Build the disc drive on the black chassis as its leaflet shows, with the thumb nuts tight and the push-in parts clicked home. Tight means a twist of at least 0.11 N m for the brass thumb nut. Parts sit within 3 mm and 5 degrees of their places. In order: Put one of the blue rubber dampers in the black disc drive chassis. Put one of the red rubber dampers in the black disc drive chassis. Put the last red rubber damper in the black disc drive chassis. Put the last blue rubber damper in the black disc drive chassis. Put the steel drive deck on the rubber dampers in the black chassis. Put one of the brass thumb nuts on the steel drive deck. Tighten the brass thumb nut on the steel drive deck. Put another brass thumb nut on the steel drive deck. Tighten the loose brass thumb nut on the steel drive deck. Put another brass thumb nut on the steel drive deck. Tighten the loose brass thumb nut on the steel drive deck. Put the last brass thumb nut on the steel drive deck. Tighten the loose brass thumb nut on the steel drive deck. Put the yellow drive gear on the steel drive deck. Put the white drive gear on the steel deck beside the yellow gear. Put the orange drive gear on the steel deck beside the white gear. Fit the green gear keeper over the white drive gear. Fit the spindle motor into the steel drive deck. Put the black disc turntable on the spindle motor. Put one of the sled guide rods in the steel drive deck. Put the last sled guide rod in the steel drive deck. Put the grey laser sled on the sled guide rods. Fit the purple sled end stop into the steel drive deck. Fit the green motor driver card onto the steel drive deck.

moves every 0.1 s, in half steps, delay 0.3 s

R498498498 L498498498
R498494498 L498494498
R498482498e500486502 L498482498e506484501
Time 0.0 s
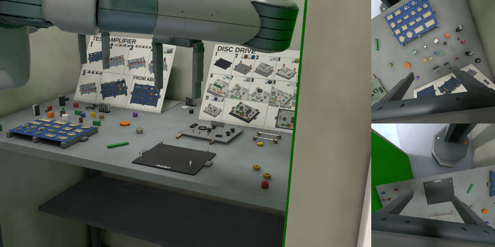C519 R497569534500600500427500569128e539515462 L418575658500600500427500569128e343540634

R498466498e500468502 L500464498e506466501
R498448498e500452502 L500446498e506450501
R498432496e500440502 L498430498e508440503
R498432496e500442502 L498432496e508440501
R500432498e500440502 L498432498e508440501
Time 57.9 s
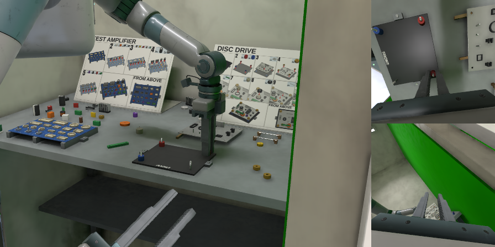C519 R501579405564454561569569479030e437547311 L519621557499600500548500588017e454515594

hold
L498498500
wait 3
L498498498500500500515
L498498498500500500507
hold
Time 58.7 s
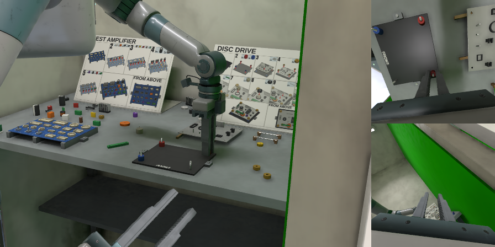C519 R501579405564454561569569479030e437547311 L519621557500600500547500588017e454515594

hold
L500496500
L500490500
L500480500
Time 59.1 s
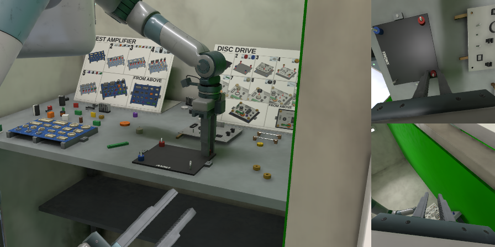C519 R501579405564454561569569479030e437547311 L519621557500600500547501588024e454515594

L498462500
L498448500
L500438496
L507438489
L522444474500500498500
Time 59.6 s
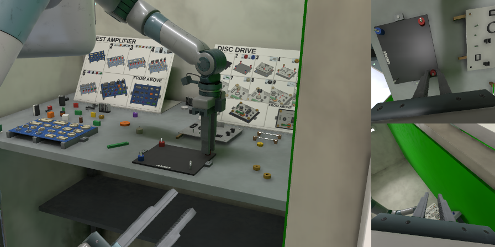C519 R501579405564454561569569479030e437547311 L519619557500600500547500588024e453514594

L540454455498500496505
L563470429497500494500
L582482409497500494500e584520463
L598492390497500492500e603528449
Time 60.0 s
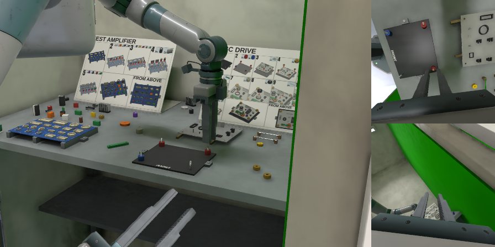C519 R501579405564454561569569479030e437547311 L521609556500600500547500588024e453510596

L609496381497500492500
L611498377495500491500
L613496376495500490500
L611496377495500490500
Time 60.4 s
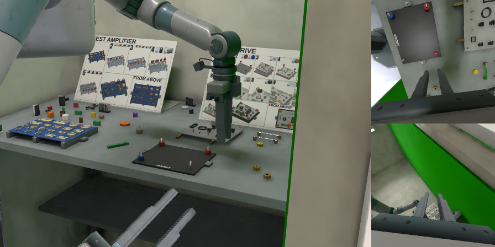C519 R501579405564454561569569479030e437547311 L534606541504600498547500588029e468514589

L611496377495500490500
L609498377495500490500e599522406
L607500381495498490500e593518404
L598504392497498490500e583516407
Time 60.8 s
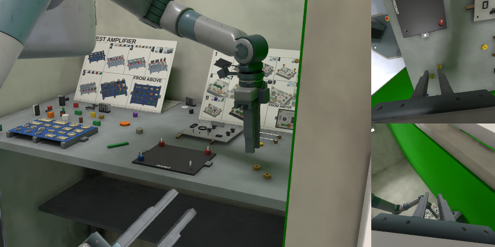C519 R501579405564454561569569479030e437547311 L552606522508600495547500588029e485519576

L582510409497500492500e566516416
L560514433
L538516457499500494500
L518516478
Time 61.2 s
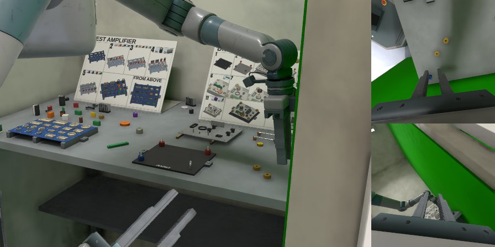C519 R501579405564454561569569479030e437547311 L567606506512599493547500588029e496521565

L507512491
L500508498
hold
L498500500
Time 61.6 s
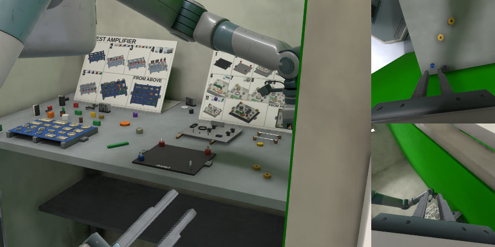C519 R501579405564454561569569479030e437547311 L576609497515599492547500588029e502523556

hold
hold
hold
hold
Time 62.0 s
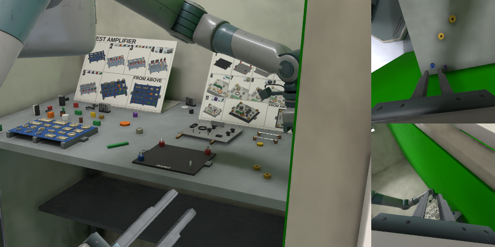C519 R501579405564454561569569479030e437547311 L576610497516598492547499588029e502524555

hold
hold
hold
hold
L498498502
L498498504
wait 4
L498502500
L496508500
L496524500498500500500
L496540500498500502500
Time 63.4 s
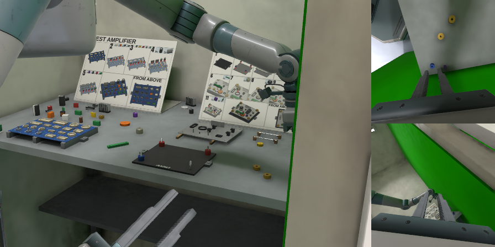C519 R501579405564454561569569479030e437547311 L576610497516598492547499588029e502524556

L496554500
L496556498
L496546500
L498530502
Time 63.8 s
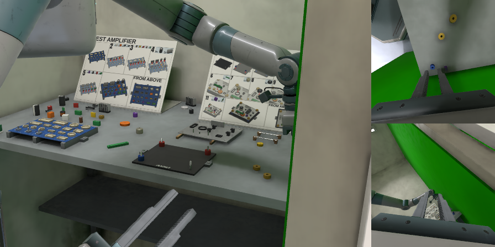C519 R501579405564454561569569479030e437547311 L576613497516598492547500588029e502525555

hold
hold
hold
L498500500
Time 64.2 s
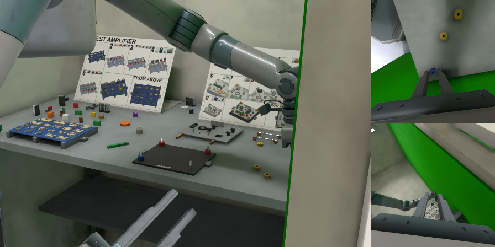C519 R501579405564454561569569479030e437547311 L576621497515599491547501588029e501529552

L498498500500500500471
hold
hold
hold
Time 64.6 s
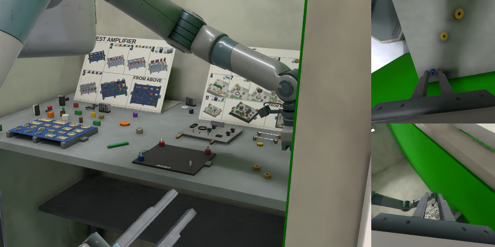C519 R501579405564454561569569479030e437547311 L576622497515599491547501588027e501530552

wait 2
L498490500
L498482502
L498466502
L496454502
L488444505
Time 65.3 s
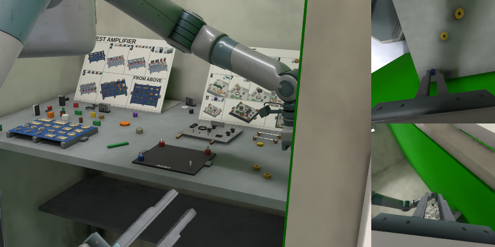C519 R501579405564454561569569479030e437547311 L576621496515599491547501588016e501529552

L473440512e492470539
L450444524500502500500e475470558
L425454533e458476571
L395470547e432486584
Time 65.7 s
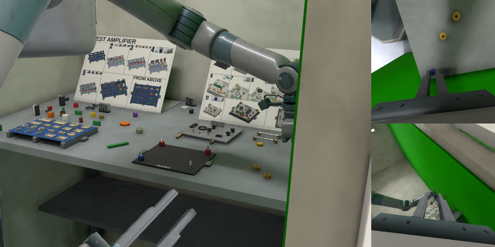C519 R501579405564454561569569479030e437547311 L575616497515599492547500588016e501527554

L377484555e414492591
L362494562e399494591
L354498565e392492591
L352500565e386488586
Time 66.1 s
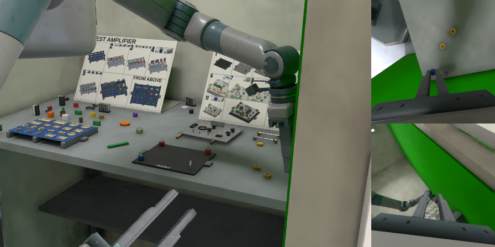C519 R501579405564454561569569479030e437547311 L564608502516598492547500588016e492523568

L352500565500500500500
L354500563
L358502562
L368506557
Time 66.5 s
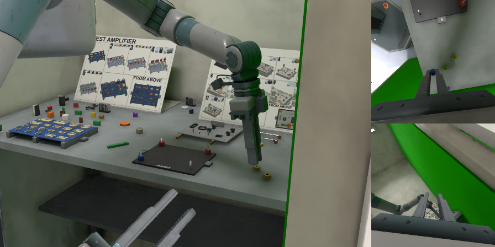C519 R501579405564454561569569479030e437547311 L544607511516598492547500588016e479522579

L387508550
L414512537
L442514525500502500500
L467514513
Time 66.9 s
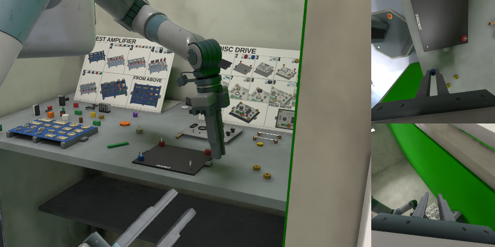C519 R501579405564454561569569479030e437547311 L520608522516598492547500588016e455519591

L483512507
hold
hold
hold
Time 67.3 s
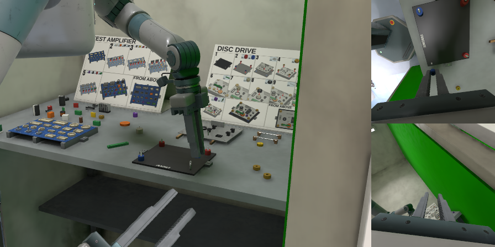C519 R501579405564454561569569479030e437547311 L510610526516598491548500588016e448518594

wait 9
L498498498
L498498496
hold
hold
hold
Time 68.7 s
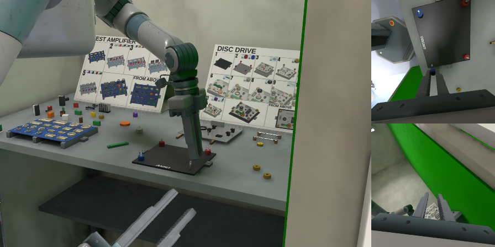C519 R501579405564454561569569479030e437547311 L510611526516598491548500588016e448518594

hold
L494498501
L490498503
L486500505
L483500507500500502500
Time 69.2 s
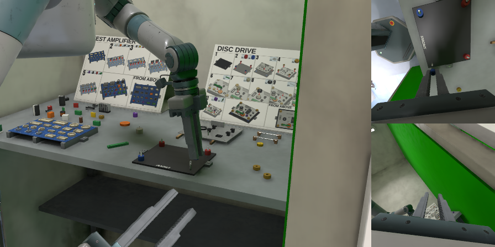C519 R501579405564454561569569479030e437547311 L510611526516598491548500588016e448518594

L483500507
L486500505
L490502503
L494506501
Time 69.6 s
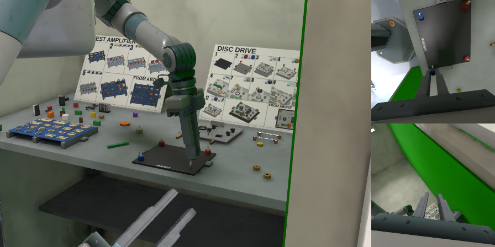C519 R501579405564454561569569479030e437547311 L508611527515598491548500588016e446518594

L496508500
L496512500
L498512498
L498514500
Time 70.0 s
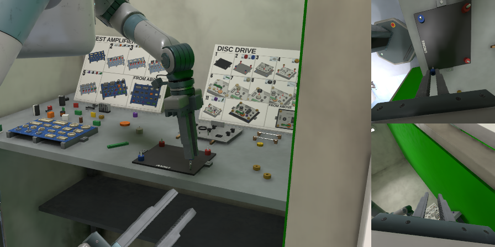C519 R501579405564454561569569479030e437547311 L507612528515598491548500588016e445518595

L498514498
L498514498
L498514498e506504497
L498514498
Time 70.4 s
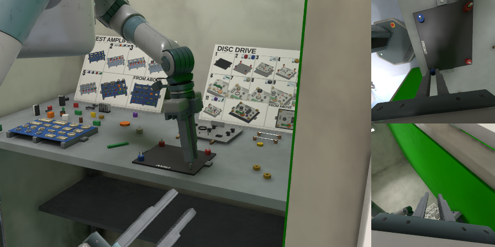C519 R501579405564454561569569479030e437547311 L507614528515599491548500588016e445518594

L498514498
L498514498
L498514500
L498518500
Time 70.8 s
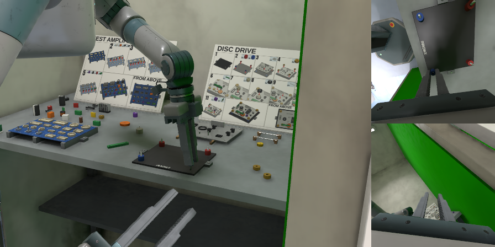C519 R501579405564454561569569479030e437547311 L507616528515598492548500588016e446519594

L500498500
L498498500
hold
hold
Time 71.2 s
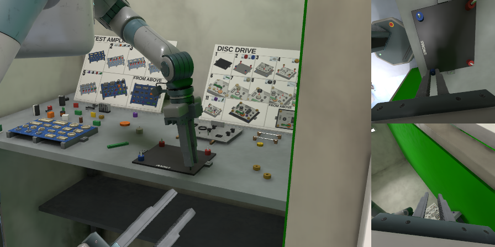C519 R501579405564454561569569479030e437547311 L507618528515598492548500588016e446520593

L498496498
hold
hold
L498502498
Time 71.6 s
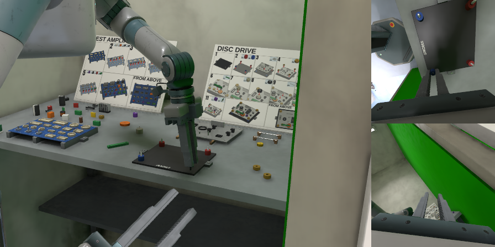C519 R501579405564454561569569479030e437547311 L507617528515598491548500588016e446520594

L498506498
L498510498
L498512498
L498514498
L498514498
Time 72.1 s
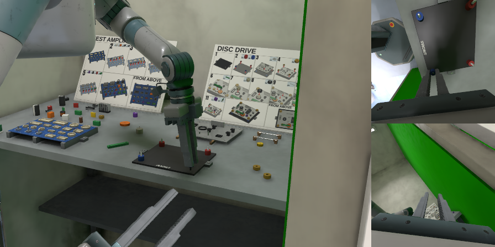C519 R501579405564454561569569479030e437547311 L507618528515599491548500588016e446520593

L498514498
L498510498502500500500
hold
hold
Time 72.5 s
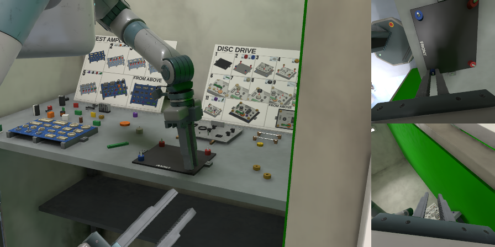C519 R501579405564454561569569479030e437547311 L507620528515598491548500588016e446521593

hold
L498502498
L498498498500500500515
L498498498500500500507
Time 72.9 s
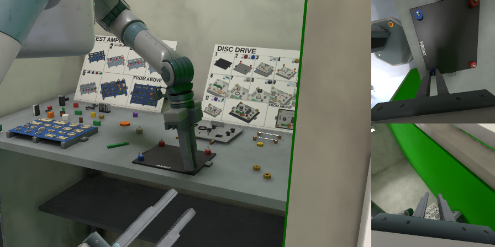C519 R501579405564454561569569479030e437547311 L507620528515599492548500588016e446521593

L498496500
L498488500
L498478500
L498462500
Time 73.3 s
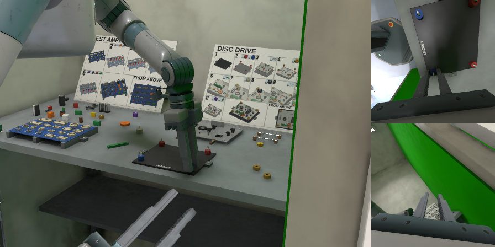C519 R501579405564454561569569479030e437547311 L507620527515599492548500588023e446522593

L498448500
L500438504
L503434512500500500496
L507438531502500502500
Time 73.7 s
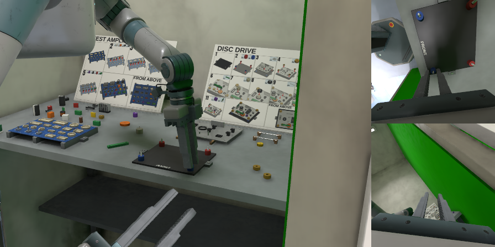C519 R501579405564454561569569479030e437547311 L507617527515599492548500588023e446520593

L511448555
L522464588502500504500
L530480615503500506500e478444524
L534490638503500506500e480446520
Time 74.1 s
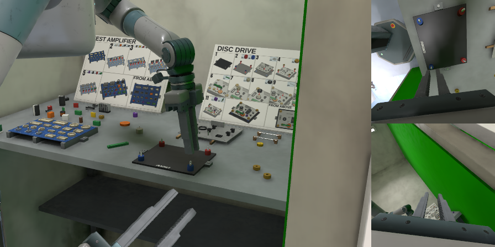C519 R501579405564454561569569479030e437547311 L508607530515599492548500588019e445515596

L537494650505500507500
L538496654503500506500
L540496656505500507500
L540496656505500507500
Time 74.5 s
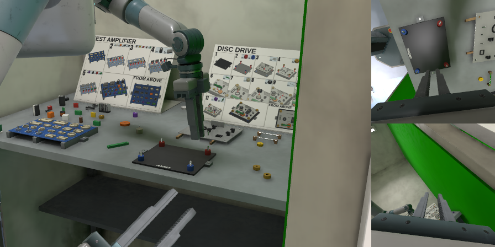C519 R501579405564454561569569479030e437547311 L512604548512599494548500588019e442507599

L538498656505498507500
L540498656505498507500
L540498656505498507500
L540496654505500507500
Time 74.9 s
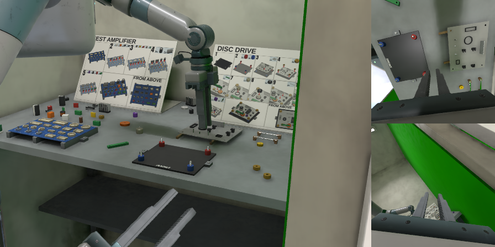C519 R501579405564454561569569479030e437547311 L519604576507600496548500587019e441502601

L539498652505500507500e553498491
L534502638505500507500
L530508619506500505500
L520512588506500505500
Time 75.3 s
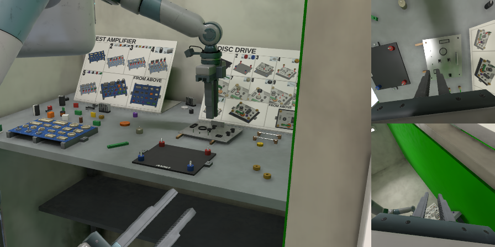C519 R501579405564454561569569479030e437547311 L525604597504600497548501588019e444501600

L513514559
L507514531
L503512514
hold
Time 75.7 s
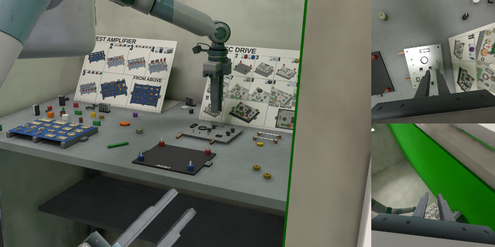C519 R501579405564454561569569479030e437547311 L530606616501600499548501588019e453503598

hold
hold
hold
hold
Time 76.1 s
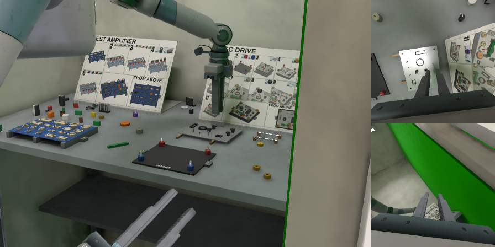C519 R501579405564454561569569479030e437547311 L530608619500600500548500588019e456504597

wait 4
L498500498
L498508498
L500524496500502500500
L502540496
L502552496
L502554496
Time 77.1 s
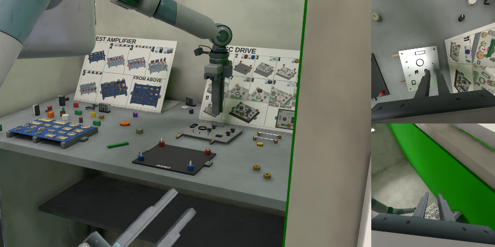C519 R501579405564454561569569479030e437547311 L530609619500600500548500588019e457505596

L500546498
L500530498
L500514498
hold
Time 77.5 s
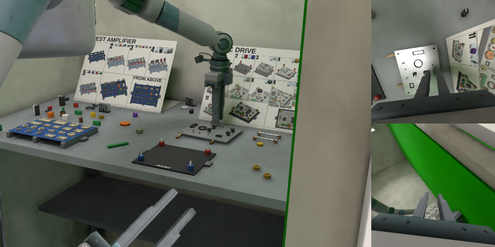C519 R501579405564454561569569479030e437547311 L531615618500600500549500587019e459509594

L498500498
hold
L498498500500500500481
hold
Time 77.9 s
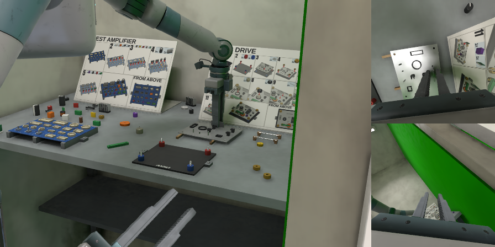C519 R501579405564454561569569479030e437547311 L531620618500600500549500587019e461512593

hold
hold
hold
hold
